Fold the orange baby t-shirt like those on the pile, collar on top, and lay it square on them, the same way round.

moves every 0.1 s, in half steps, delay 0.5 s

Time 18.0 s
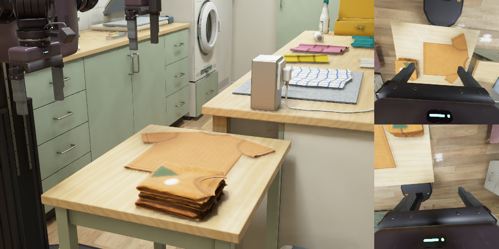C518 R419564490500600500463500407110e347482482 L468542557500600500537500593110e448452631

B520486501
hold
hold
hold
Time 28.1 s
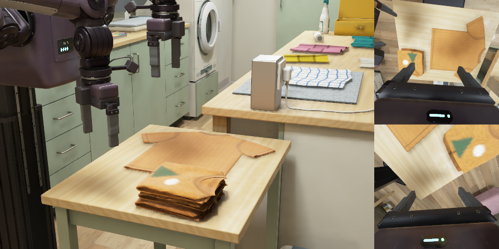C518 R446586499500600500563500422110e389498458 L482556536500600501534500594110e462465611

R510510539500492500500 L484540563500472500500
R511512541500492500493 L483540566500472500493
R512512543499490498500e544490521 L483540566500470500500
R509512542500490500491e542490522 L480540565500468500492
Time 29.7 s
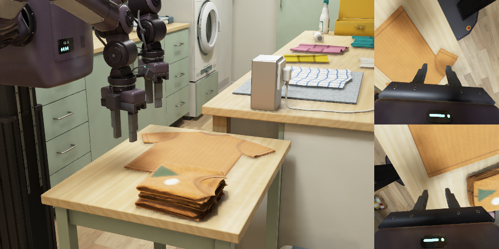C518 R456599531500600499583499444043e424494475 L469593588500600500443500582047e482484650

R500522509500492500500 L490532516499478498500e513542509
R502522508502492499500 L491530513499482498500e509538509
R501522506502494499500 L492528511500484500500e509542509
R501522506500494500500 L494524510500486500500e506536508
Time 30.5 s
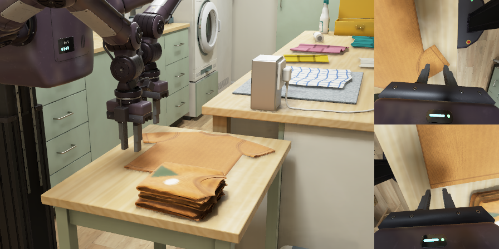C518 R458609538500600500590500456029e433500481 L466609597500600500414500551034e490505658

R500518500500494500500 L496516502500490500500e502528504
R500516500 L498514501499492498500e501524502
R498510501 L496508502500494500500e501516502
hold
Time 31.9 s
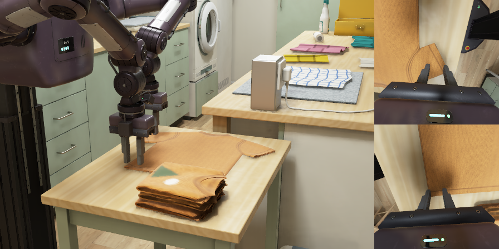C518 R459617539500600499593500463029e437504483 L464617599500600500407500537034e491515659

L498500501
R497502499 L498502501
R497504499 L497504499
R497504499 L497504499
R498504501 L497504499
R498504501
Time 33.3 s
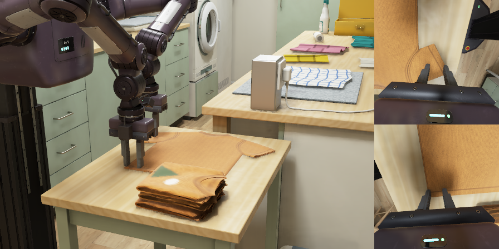C518 R459620538500600499593500463029e438506483 L464619599499600500407500537034e491516659

R497504499500500500496 L499504498500500500494
R499506498 L502504499
R501504497500500500496 L504504498500500500495
R503504496 L505504497
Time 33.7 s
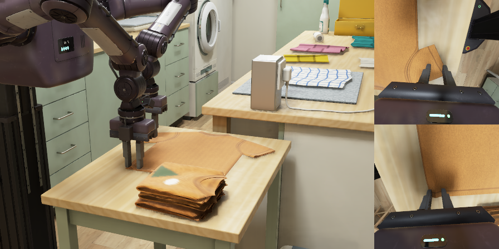C518 R459620538500600499593499464024e438506483 L464620599500600500407500537029e492517658

R503504496500502500495 L505502497500500500495
R503504496 L505502497
R503504496501500502497 L505504497500500500496
R503504496 L507504497
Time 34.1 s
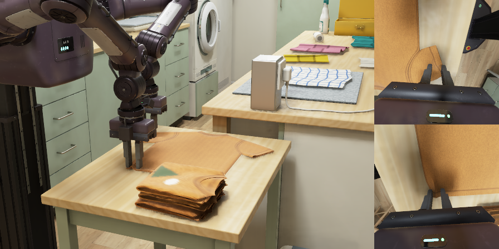C518 R459620538501600499593499464016e438506483 L464620599500600500407500537019e492517658

R501504497500500500497 L505502497499498498497
R503504496 L505502497
R503504496 L505502497
R505504496 L505504497
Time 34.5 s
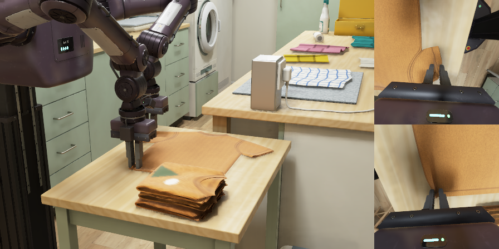C518 R460620538501600499593499463007e438506483 L465620599500600500407500537010e492517658

L505504497
L504502498
hold
hold
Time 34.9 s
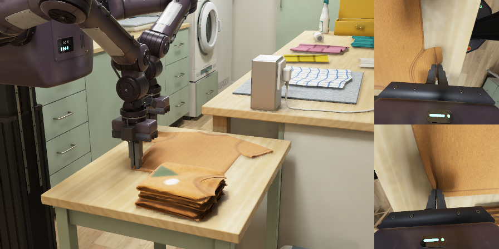C518 R461620537500600499593500464002e438506483 L466620598500600500407500537005e492517658

hold
L500504500
hold
hold
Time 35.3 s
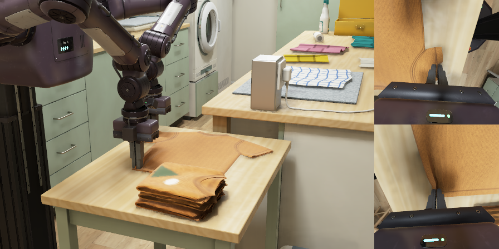C518 R462620537500600499593500463002e438506483 L467620598500600500407500537005e492517658

R501500497 L505494497
R503498496 L511484495
R505494497 L514478493
R504490498 L514474493
R502488499501500502500 L514474493501500502500
R502488499503500505500 L516474492502502504500
R505490497504500509500 L518474491503502505500
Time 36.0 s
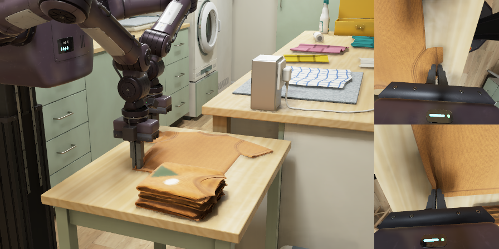C518 R462620537500600499593500463002e438506483 L469619597500600500407500536005e491516659

R505490496505500511500 L520474490503500507500
R505490496505500511500 L522474490504500509500
R505490497504500513500 L522474490504500509500
R505490497504500513500 L523476489504500509500
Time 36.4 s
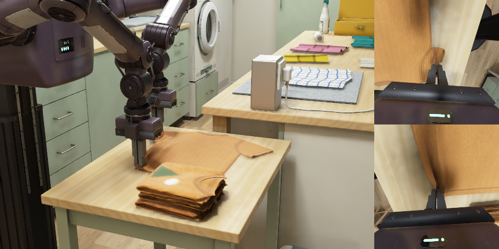C518 R463618537498600500593502463002e437505483 L473613596499600500407499537005e491513659

R506490495506500513500 L526480490504500509500
R506492495507500514500 L526482490503500510500
R505494497505500515500 L525484488503500510500
R505494497505500515500 L525488488504500509500e505480469
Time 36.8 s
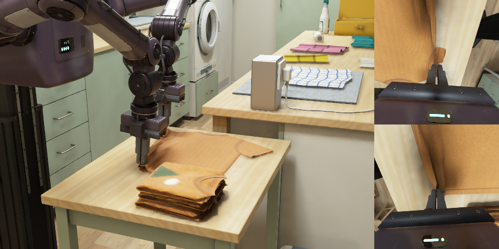C518 R465616536489599504592512464002e437505483 L478607594492600503407491537004e490510658

R507496497505500515500 L525492488505500511500e503472461
R506498495507500514500 L527496487505500511495e506484462
R506498495507500514500 L528500489504500509500
R507500497504500513500 L526506490504500509500
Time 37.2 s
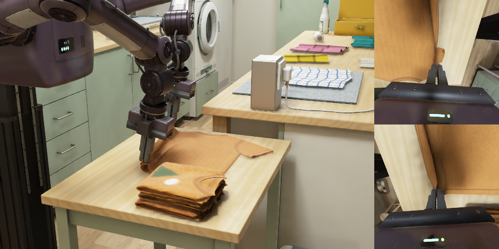C518 R467614535478597508590523464002e438506484 L484603591484599506408483537004e491508656

R506502499504500513500 L524510490504500509500
R505502497507500514500 L524512490504500509500
R505504496507500514500 L525514488503500510500
R505504496504500513500 L523516489503500510500
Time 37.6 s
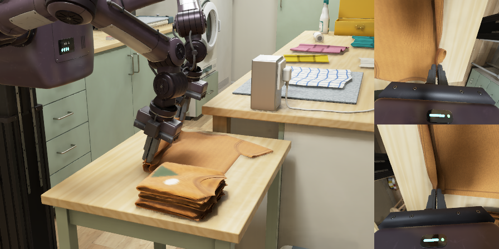C518 R469613534467593513587536466002e440507487 L491603588477597509410475536004e492504648

R505504497504500513500 L522518491504500509500
R504506498503500512500 L520520490503500507500
R504506498505500511500 L520522490503500507500
R504506498505500511500 L518520491503500507500
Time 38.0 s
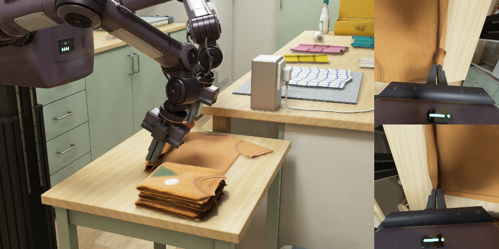C518 R471614533457589517582546468002e444510491 L497606586469594512412467535003e494506640

R504506498504500509500 L516520492503500505500
R501506497504500509500 L514520493503500505500
R501506497503500510500 L513520494503500505500
R502506499502500508500 L513520496503500505500
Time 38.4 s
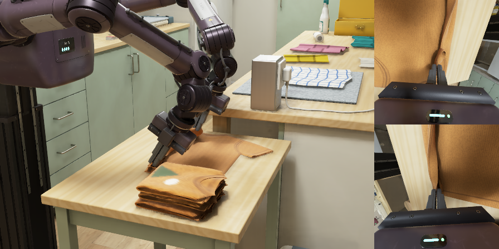C518 R473616533448583520578555470002e448513497 L502610584463592515415460534003e495510631

R502506499503500505500 L512518497502500504500
L504510498501500502500
hold
hold
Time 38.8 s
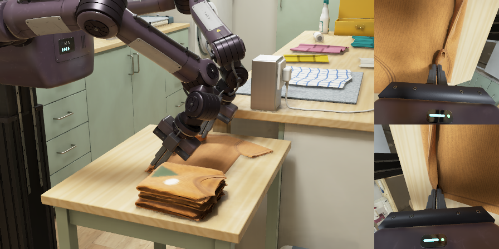C518 R474617532442578523573562471002e451516504 L506615582458589517417455533003e495514622

hold
hold
hold
hold
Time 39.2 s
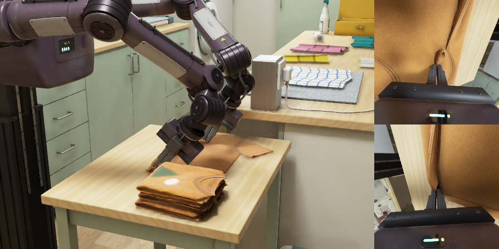C518 R474618532440577524571564472002e452518507 L508618581456588518418453533003e495517618

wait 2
R496500500500500500510 L496498502500500500515
R494498501500500500520 L495498503500500500519
R490496503 L491496504
R488494503 L488494503
R490492503 L490492503
R496494500 L494492501
R505494496 L503490496
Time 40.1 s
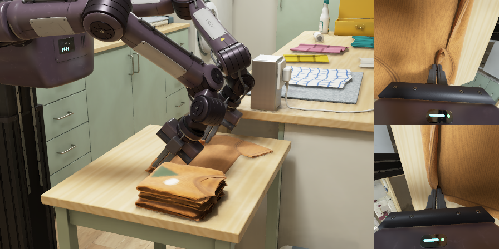C518 R474618532440576524571564472002e452518507 L508618582456588518418453533005e495517618

R512488492 L511486495e494488474
R516484492 L513482494e491482469
R516480492 L514478493
R516480492 L513478494
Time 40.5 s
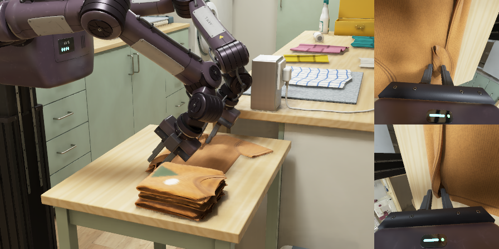C518 R473616533440577523571564472022e451516505 L506616582457588518418453533022e495516620

R517482494499500498500 L513478494500500500505
R514488493497500495500 L516484492498500496500
R515492490497500490504 L521490492497500490503
R518494491496500487500 L523494489497500488500
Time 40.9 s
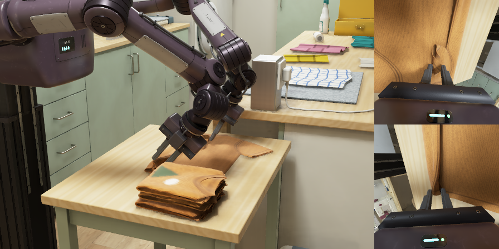C518 R477613531440576524571564472022e452515509 L510613581456588518418453533022e494512616

R520494490492500484500e497502488 L527494487495500489500
R523494489492502484500e497502484 L531494485494500487500
R526496490494502483500 L533494486495498485500
R528498489492500479500 L532494484495498485505
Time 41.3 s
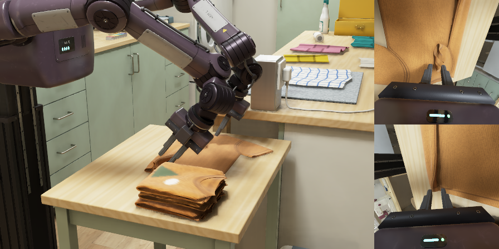C518 R482610529443579522574561471022e452513511 L514609579459590517417456533026e493510614

R525498488492500479500 L533498486495500485507
R527498487492500479500 L535498485494500483500
R529500486491500478503 L535498485492500484509
R528500489491500478500 L533498486492500484500
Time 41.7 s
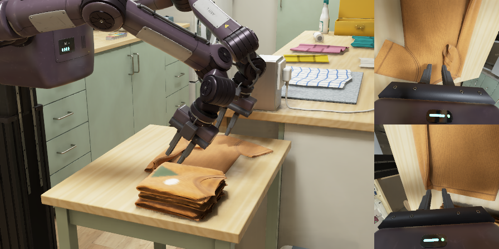C518 R488609527454587518581550468026e451512506 L522608575468594513413466534025e493510614

R528500489492500479500 L531500487494500483500
R526502490493500481500 L530502488495500485500e503520496
R524504490494500483500 L528504489495500489500
R522508490493500486500 L526510490497500493500
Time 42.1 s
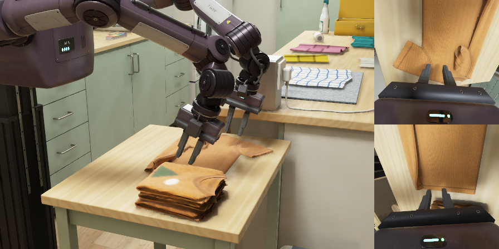C518 R495610524469594512587534465026e448509500 L530608572479598508409478536034e493509615

R522512490494500487500 L523514489498500492500
R520516490496500487500 L520516490498500492500
R518516491496500487500 L519518493497500493500e499532485
R516514492495500489500 L515518495497500493500e502534490
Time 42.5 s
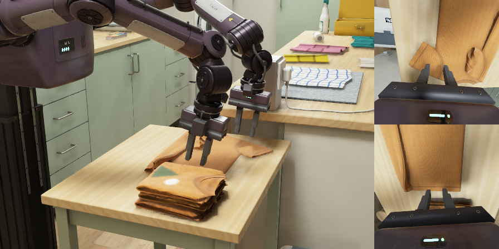C518 R501610522482598507591519464029e447508497 L538609569490599504407489536034e493512616

R515514495495500489500e504522498 L513518496497500493500
R513514496497500490500 L512518497497500495500
R506516495498500492500 L508516498500500496500
R505506496497500495500 L504506498500500496500
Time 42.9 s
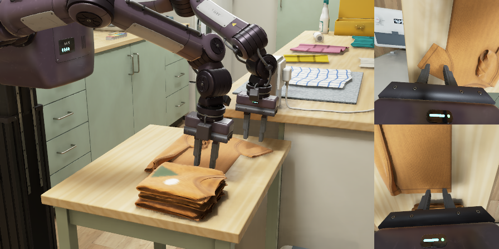C518 R506614519492600503593508463029e447510496 L543613566495600502407495536034e493516613

hold
L496498502
hold
hold
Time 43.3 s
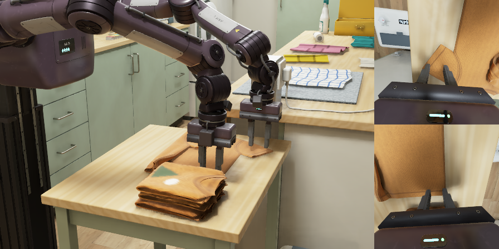C518 R510617518499600500593501463029e447513495 L547617565499600501407499536034e493520612

R498502501 L496502502
R498504501 L496504502
R497504499 L495504503
R497504499 L495504503
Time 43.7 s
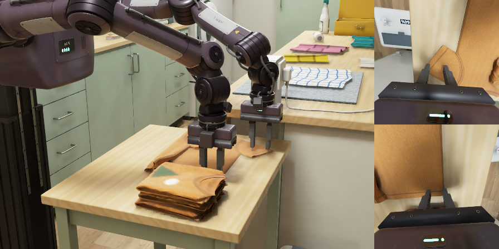C518 R510618518500600500593500463029e447513495 L547617565500600500407500536034e493520612

R498504501 L496506502
R496504502500500500495 L496506502500500500495
R494506501 L495504503
R494506501500500500490 L493504503500500500491
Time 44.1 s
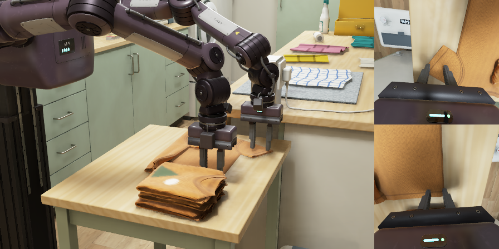C518 R510619518500600500593500463029e447514495 L547618565500600500407500536034e493521612

R495504503 L490504503
R493504503500500500490 L490504503500500500493
R492504502499500498492 L491504504
R492506502500500500490 L491506504500500500495
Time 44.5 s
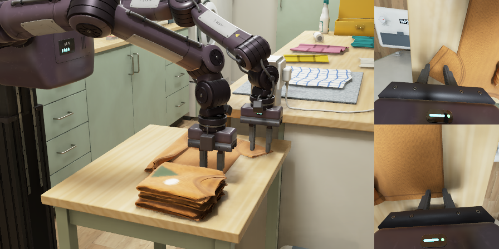C518 R510620518500600500593500463029e447515495 L547620565500600500407500536034e493522612

R494506501500500500497 L491506504
R494504501500500500495 L491506504500500500496
R492504502 L489506505
R490506503500500500497 L489504505501500502497
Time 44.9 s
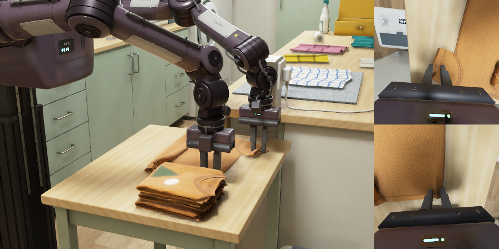C518 R509620518500600500593500463015e447515495 L546620566500600500407500536018e494521613

R490504503 L489506505
R490504503 L488506503
R492506502
R492506502 L491504504
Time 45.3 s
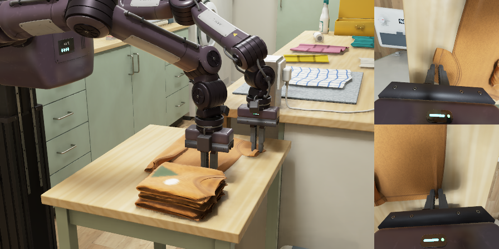C518 R508620519500600500593500463009e446515494 L545620566501600500407501536009e494521615

L493506503
R494504501
hold
hold
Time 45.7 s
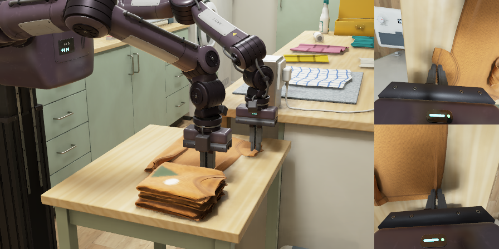C518 R507620519501600500593499463004e446514493 L544620566500600500407500536004e494520616

R496506500
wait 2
R494502501 L489496505
R492498502 L484488508
R492494502 L484480508
R490492503 L481474507
R490488503498500496500 L478472509498500496500
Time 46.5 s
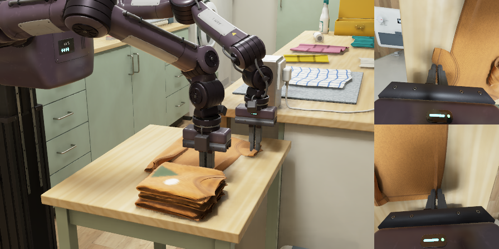C518 R507620519500600500593499463004e446514493 L543620566500600500407500536004e494520616

R493488503497500493500 L478472509497500493500
R493488503497500490500 L478474509496500491500
R492488502497500488500 L478474509497500488500
R492488502494500487500 L476474510497500488500
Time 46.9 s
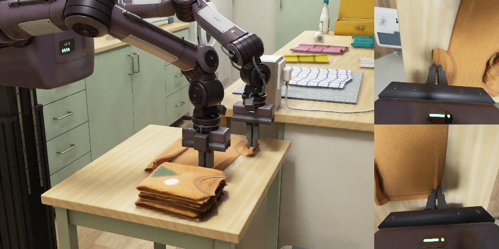C518 R506620519500600500593500463004e445513492 L541617568500600500407500536004e495517621

R490490503493500486500 L473474509494500487500
R488490503495500485500 L471476509494500487500
R488490503495500485500 L472478511496500487500
R490492503495500485500 L472482511495500485500
